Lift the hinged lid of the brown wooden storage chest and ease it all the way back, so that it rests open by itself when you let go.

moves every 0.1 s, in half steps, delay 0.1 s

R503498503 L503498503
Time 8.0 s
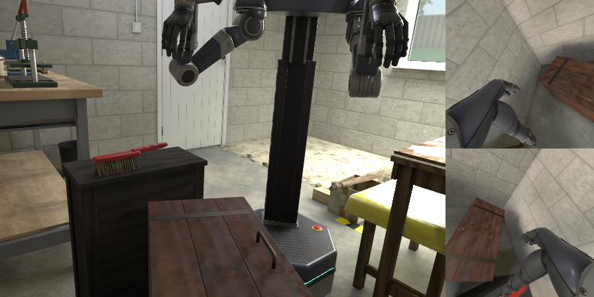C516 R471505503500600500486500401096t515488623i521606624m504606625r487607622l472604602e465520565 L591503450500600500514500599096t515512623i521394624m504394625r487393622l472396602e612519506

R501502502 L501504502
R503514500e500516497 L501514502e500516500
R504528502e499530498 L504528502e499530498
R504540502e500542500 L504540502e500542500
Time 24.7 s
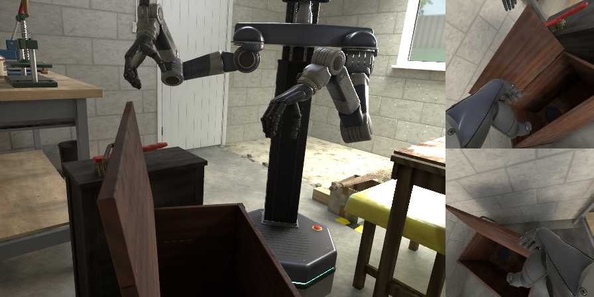C516 R449521491558567454419543461067t515506624i521588626m504588625r488588622l473590609e451523587 L543553464498597478597507522057t515489624i520418626m504417625r487417622l472415609e615557512

hold
hold
hold
R503496503
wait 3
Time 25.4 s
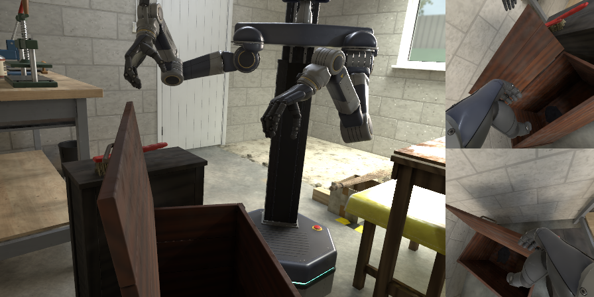C516 R449520491558567454419543461067t515506624i521588626m504588625r488588622l473590609e451523587 L543553464498597478597507522057t515489624i520418626m504417625r487417622l472415609e615557512

R504498502
hold
hold
hold
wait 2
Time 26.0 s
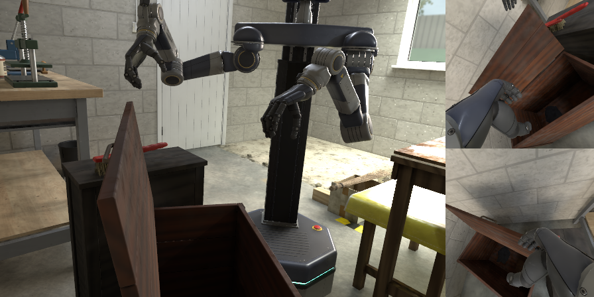C516 R449520491558567454419543461067t515506624i521588626m504588625r488588622l473590609e451523587 L543553464498597478597507522057t515489624i520418626m504417625r487417622l472415609e615557512

hold
hold
hold
hold
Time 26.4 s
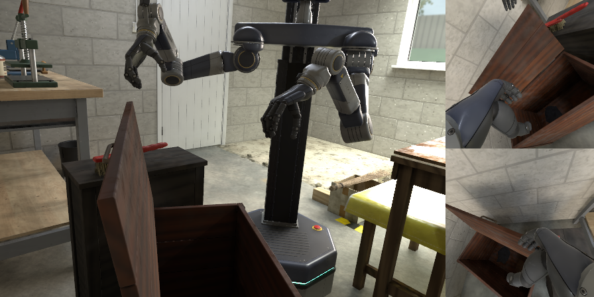C516 R449520491558567454419543461067t515506624i521588626m504588625r488588622l473590609e451523587 L543553464498597478597507522057t515489624i520418626m504417625r487417622l472415609e615557512

done
